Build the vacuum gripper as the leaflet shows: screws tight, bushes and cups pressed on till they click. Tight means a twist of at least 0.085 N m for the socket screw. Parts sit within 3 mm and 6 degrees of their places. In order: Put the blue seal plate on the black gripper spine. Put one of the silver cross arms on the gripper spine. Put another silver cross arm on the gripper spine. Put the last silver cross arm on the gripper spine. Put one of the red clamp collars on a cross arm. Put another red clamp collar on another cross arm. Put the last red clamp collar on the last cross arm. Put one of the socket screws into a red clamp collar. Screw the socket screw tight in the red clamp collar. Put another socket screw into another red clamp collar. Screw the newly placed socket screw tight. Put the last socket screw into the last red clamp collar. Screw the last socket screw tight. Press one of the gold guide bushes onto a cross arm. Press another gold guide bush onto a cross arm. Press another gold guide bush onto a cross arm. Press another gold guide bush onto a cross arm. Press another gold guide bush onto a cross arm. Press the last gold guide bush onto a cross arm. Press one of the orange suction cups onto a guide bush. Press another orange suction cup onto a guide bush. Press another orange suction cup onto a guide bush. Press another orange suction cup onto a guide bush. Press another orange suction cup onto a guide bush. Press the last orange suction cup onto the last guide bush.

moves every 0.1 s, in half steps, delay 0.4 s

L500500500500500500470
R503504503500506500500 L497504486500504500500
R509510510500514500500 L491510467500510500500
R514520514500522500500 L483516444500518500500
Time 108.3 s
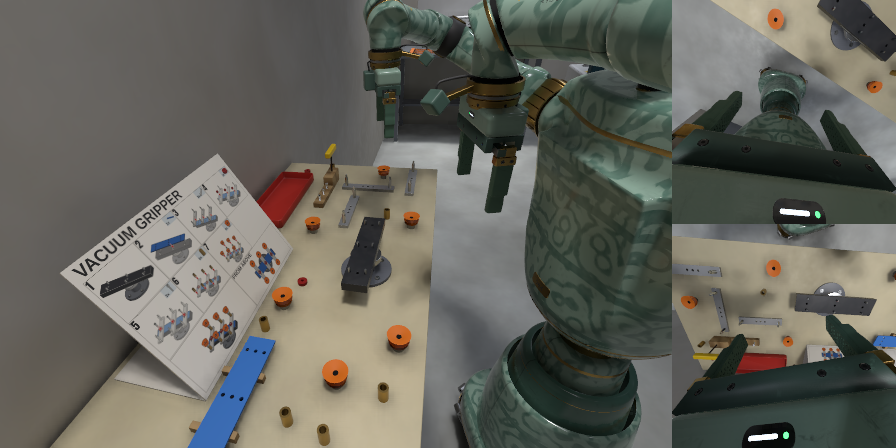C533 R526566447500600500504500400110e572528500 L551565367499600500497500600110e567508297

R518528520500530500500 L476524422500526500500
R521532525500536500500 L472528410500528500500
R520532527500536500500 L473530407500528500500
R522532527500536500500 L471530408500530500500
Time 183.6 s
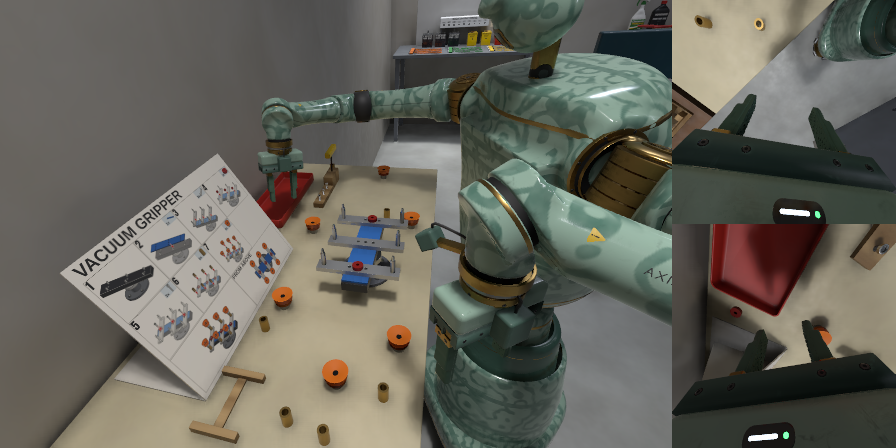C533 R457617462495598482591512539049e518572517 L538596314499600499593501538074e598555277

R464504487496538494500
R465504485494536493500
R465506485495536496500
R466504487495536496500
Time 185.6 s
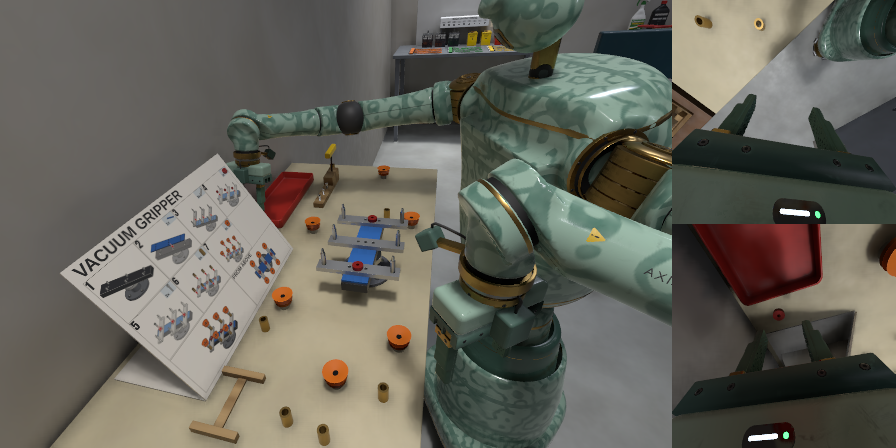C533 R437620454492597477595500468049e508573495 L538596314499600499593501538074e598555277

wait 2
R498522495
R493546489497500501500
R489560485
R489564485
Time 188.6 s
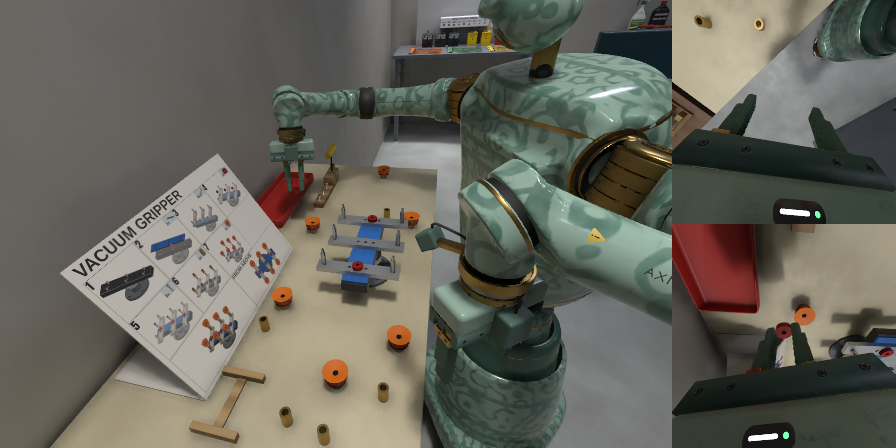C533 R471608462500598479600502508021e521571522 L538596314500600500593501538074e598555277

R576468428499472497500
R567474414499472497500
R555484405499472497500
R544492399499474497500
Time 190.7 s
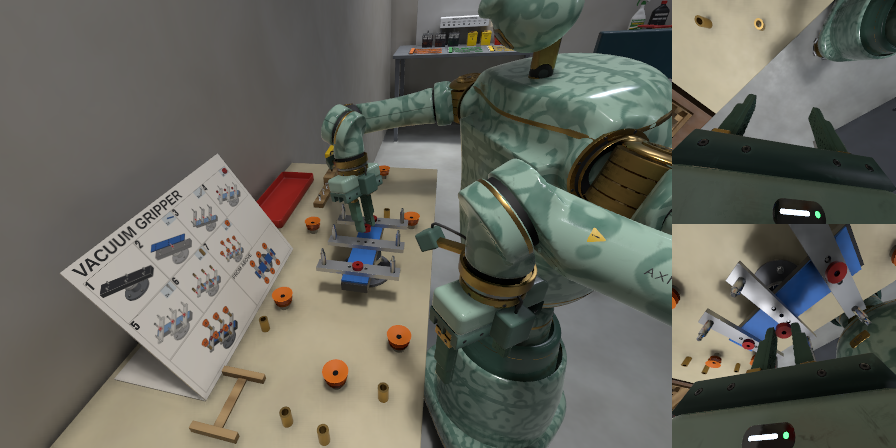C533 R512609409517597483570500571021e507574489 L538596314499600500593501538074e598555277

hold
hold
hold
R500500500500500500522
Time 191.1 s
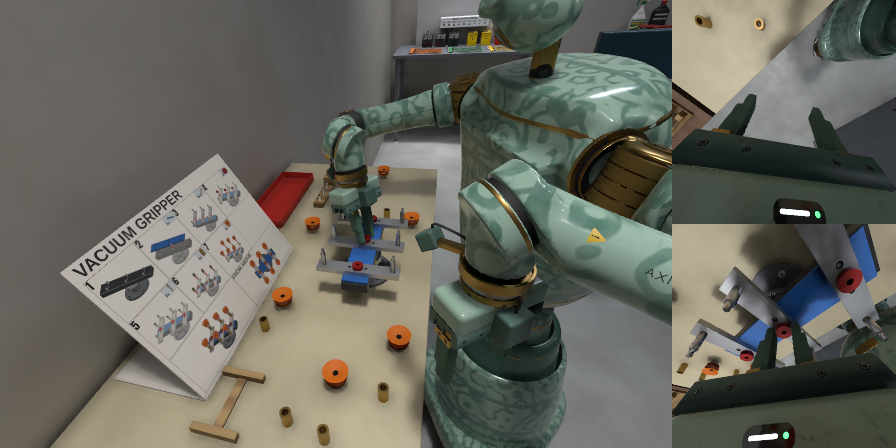C533 R512615409517597482570501571021e508579489 L538596314499600500593501538074e598555277

hold
R502500501
R502500501
R501488503500502500500
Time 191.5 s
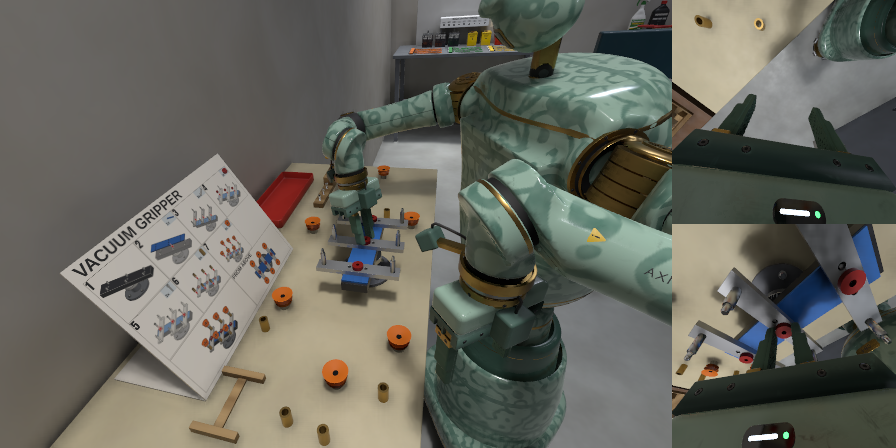C533 R512616409517597482570501571021e508579489 L538596314499600500593501538074e598555277

R500468504502504501500
R494450521504512500500
R488442549509520499500
R483448575511524500500
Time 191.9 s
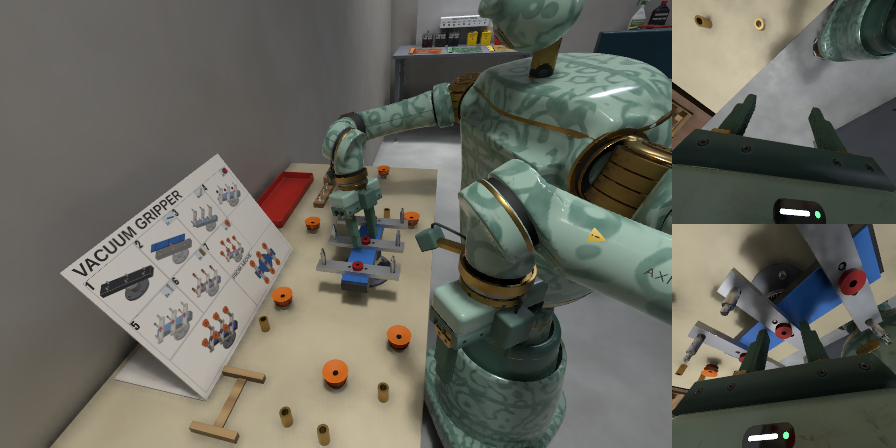C533 R512616409517597482571501571043e508579489 L538596314499600500593501538074e598555277

R479462588511526498500
R475476595513528499500
R473486599513528500500
R475494600513528500500
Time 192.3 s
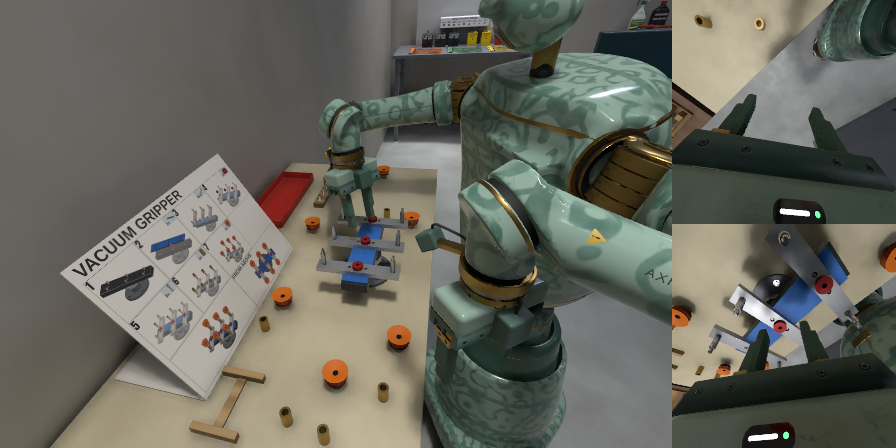C533 R510605416515598485578498562043e507573493 L538596314499600500593501538074e598555277

R475498602513528500500
R475502602512528502500
R475506600512528502500
R475510600512528502500
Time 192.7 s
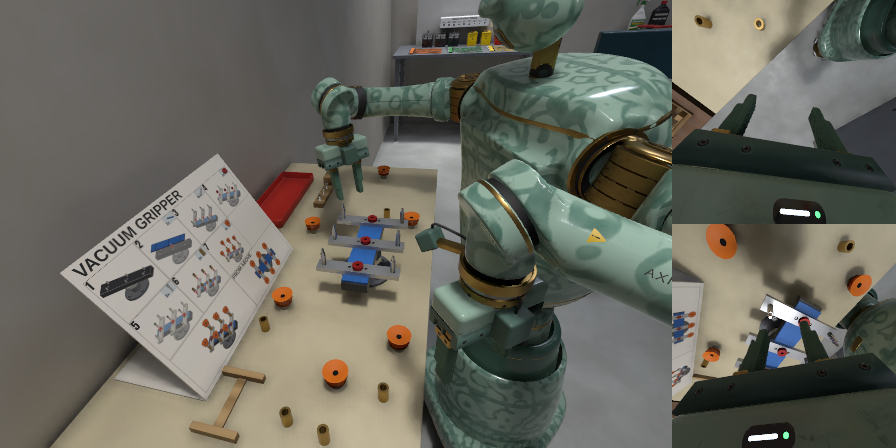C533 R504601437512599491590493544043e512567509 L538596314499600500593501538074e598555277

R475510602512528502500
R473512601511528504500
R473516599511528504500
R475520600513528505500
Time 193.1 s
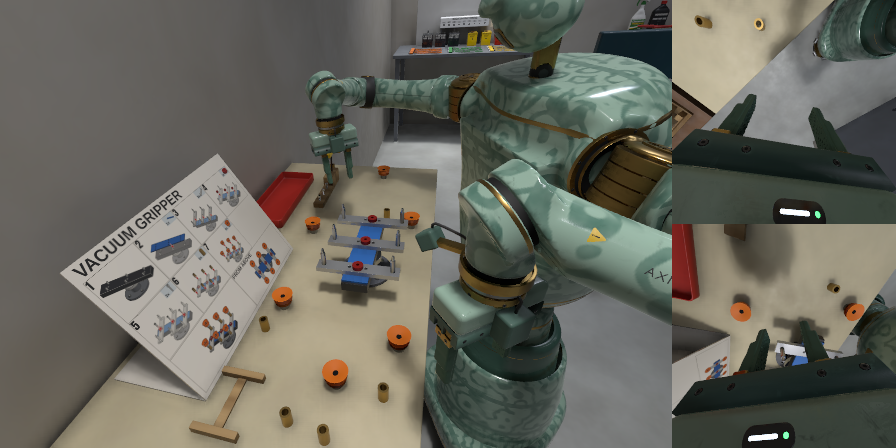C533 R498602459510599496597491523043e522564524 L538596314499600500593501538074e598555277

R476522598513528505500
R475526595511526506500
R476532591511526506500
R480534576509524505500
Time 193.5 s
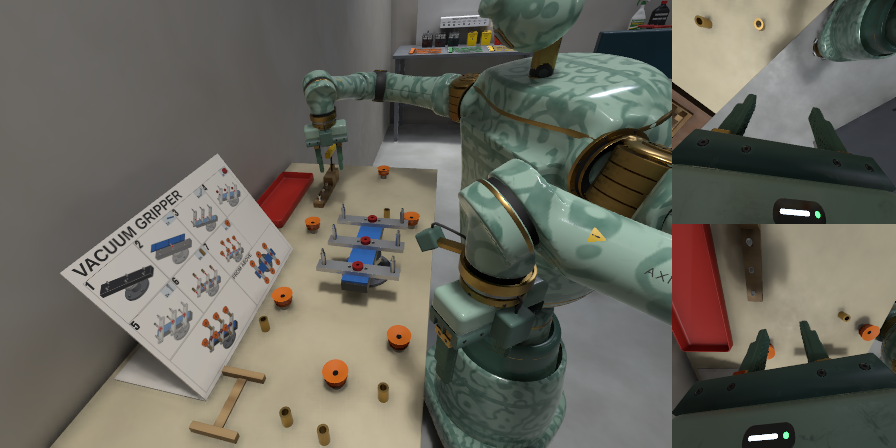C533 R492605481507600502600493501043e532562535 L538596314499600500593501538074e598555277

R487532551507516505500
R494522528505510504500
hold
hold
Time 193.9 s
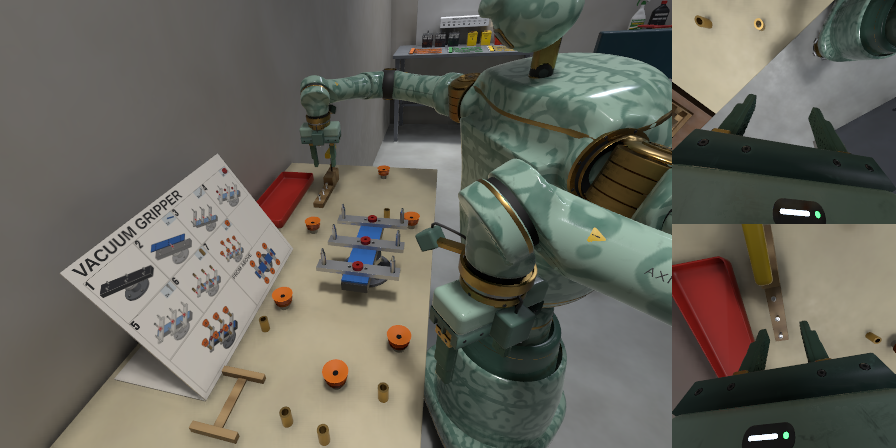C533 R487611502504600509598497480043e541563541 L538596314499600500593501538074e598555277

R500500500
hold
hold
hold
R504522501500500500485
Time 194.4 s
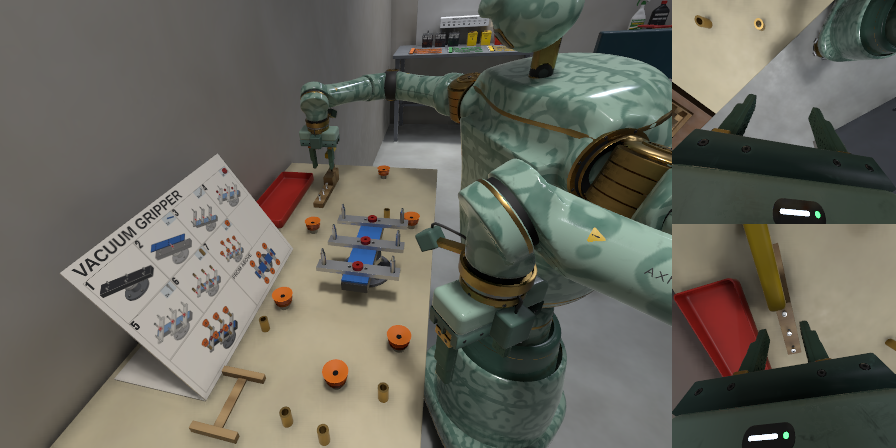C533 R485615507503599511596500474043e543564542 L538596314499600500593501538074e598555277

R505548504
R504560506
R503560508
R502548505
R501532503
R502514501
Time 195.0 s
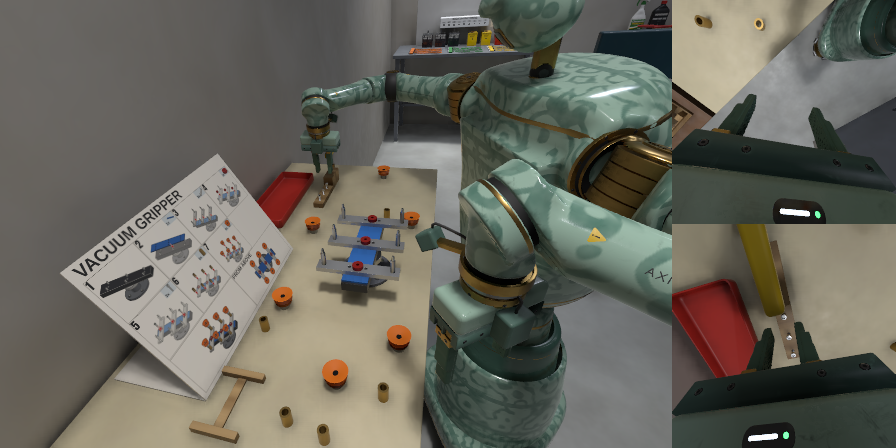C533 R485620507503599511596500474028e544565542 L538596314499600500593501538074e598555277

R502502501
hold
hold
R500500500500500500472
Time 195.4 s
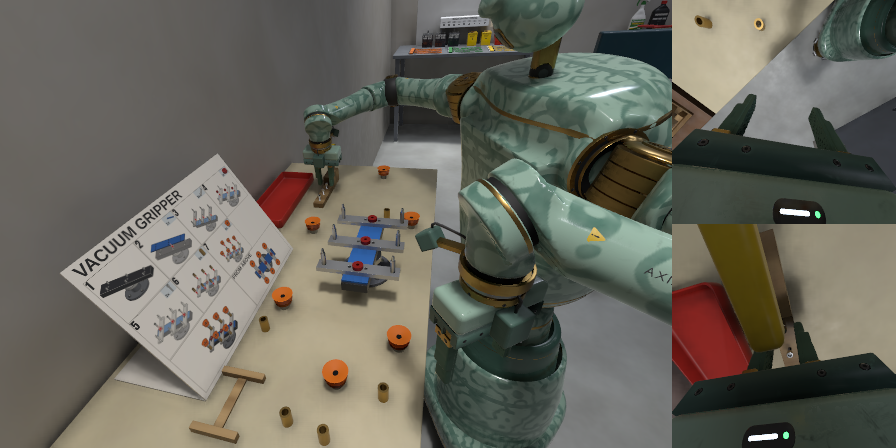C533 R486631508503599511596500473028e544569542 L538596314499600500593501538074e598555277

hold
hold
hold
R502488501
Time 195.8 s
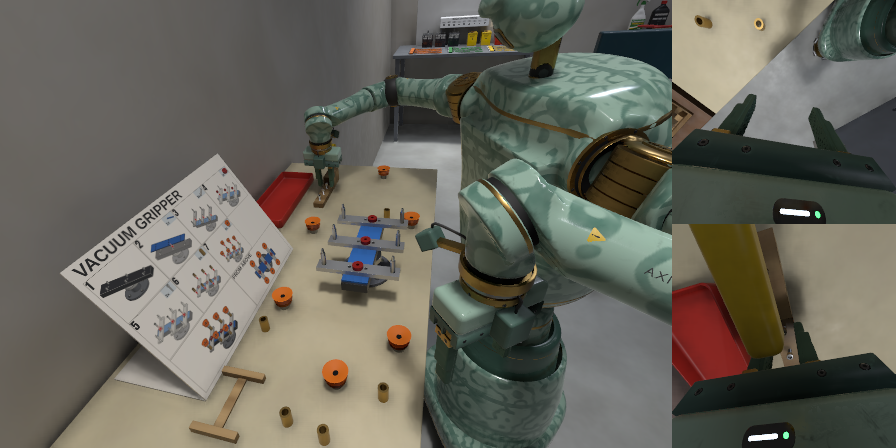C533 R486632508503599511596500473026e544569542 L538596314499600500593501538074e598555277

R502466501
R501454498500492500500
R503454493499478497500
R505458487497468497500
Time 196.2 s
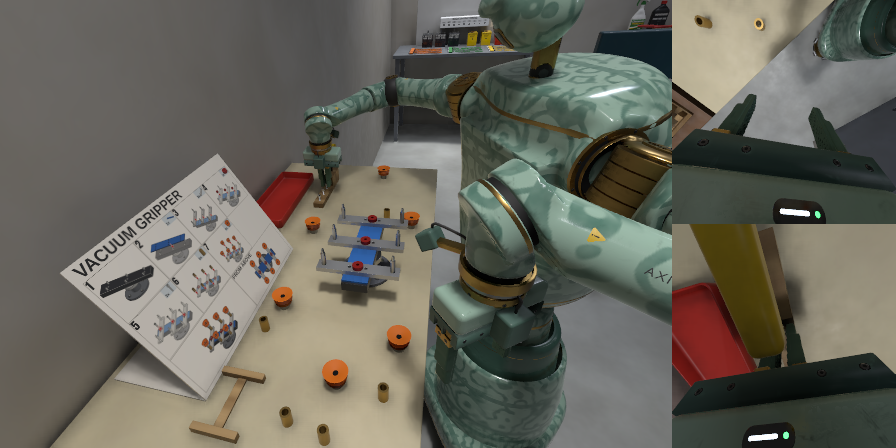C533 R486632508503599511596500473009e544569542 L538596314499600500593501538074e598555277

R510460480496464499500
R512464473496464499500
R515468467496464499500
R515472465497464497500
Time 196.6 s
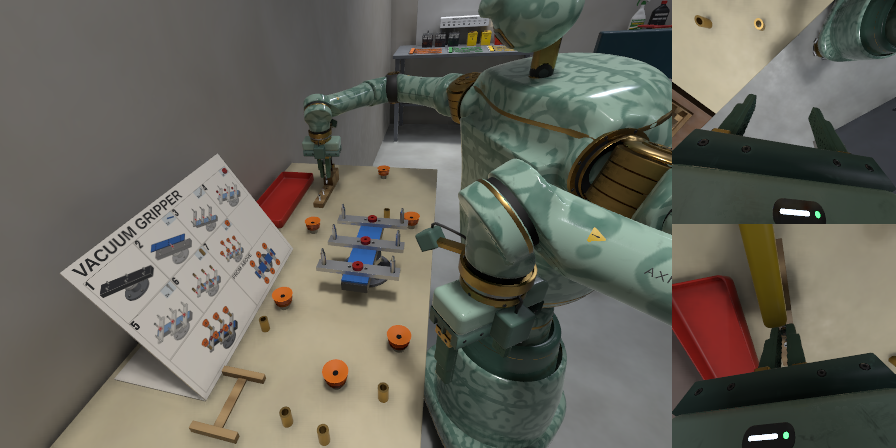C533 R486622507503599511599499485009e545566543 L538596314499600499593501538074e598555277

R514476463499464497500
R516478459498464499500
R517482460496464499500
R517484460496464499500
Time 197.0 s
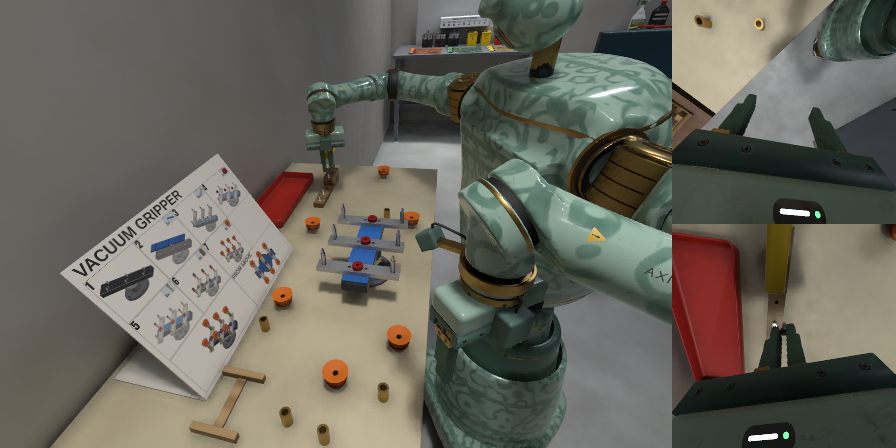C533 R489614501501600508599498513009e545564543 L538596314499600499593501538074e598555277

R518486458498464499500
R518486458498464499500
R518488458496464499500
R518490458496464500500
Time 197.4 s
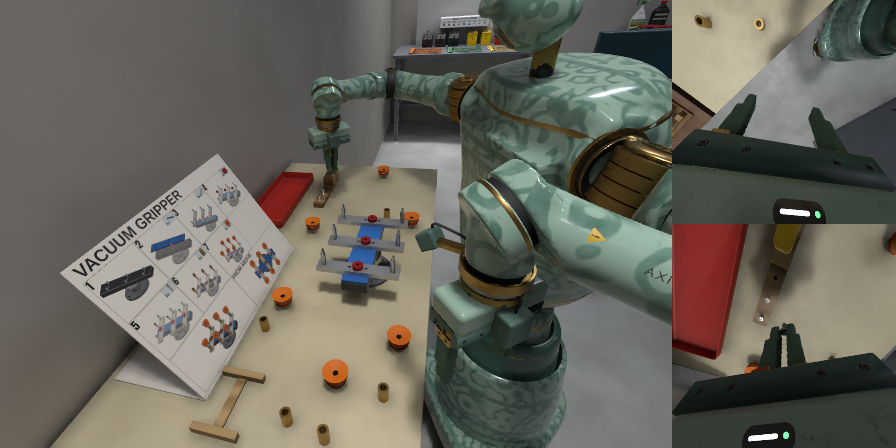C533 R492610492499600507592498540009e542563542 L538596314499600499593501538074e598555277

R518490458497466501500
R519490456498464499500
R519492456498464499500
R519494456497464501500e480490484
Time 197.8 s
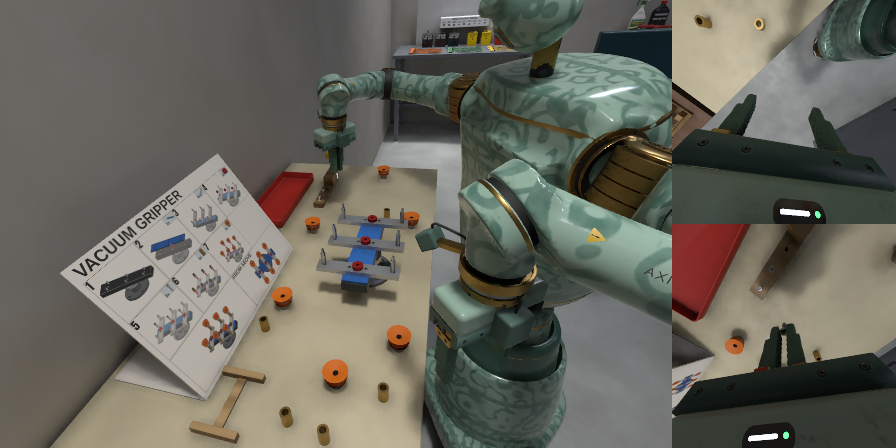C533 R496607483498600504577499564009e539562540 L538596314499600499593501538074e598555277

R518494458497464501500
R518494458499464502500
R519494456499464502500
R519494456497464501500
